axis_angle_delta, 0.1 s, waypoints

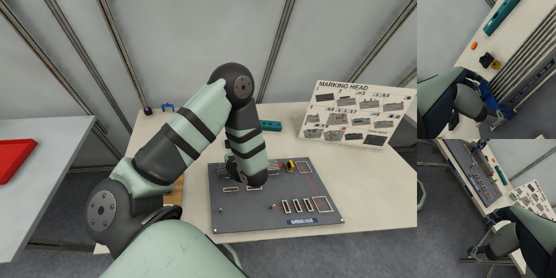R 321 -485 183, 0 0 -100, 57 82 0, 51, tips 12 8 104, 20 71 105, 5 71 105, -8 34 56. L 414 170 62, 1 3 -100, -72 -69 -3, 44, tips 12 0 105, 13 -77 106, 6 -36 58, -8 -34 52. Base. Head 40 52. Camera 110 46 654, 47 40 -78, 64 -76 0

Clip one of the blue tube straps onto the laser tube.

right position: 0.1 0.0 0.0; rotation: -0.86 0.52 -0.02 0.1; gripper: 5.0; thumb: 0.0 -0.1 0.0; index: 0.0 0.0 0.0; middle: 0.0 0.0 0.0; ring: 0.0 0.0 0.0
left position: 0.0 0.0 -1.1; rotation: 0.32 0.76 -0.57 0.7; gripper: 3.0; thumb: 0.3 -3.8 -0.5; index: 0.3 3.7 -0.6; middle: 0.0 0.0 -0.2; ring: 0.0 0.0 -0.2
base: 0.0 0.1 -0.1
head: -0.3 0.0
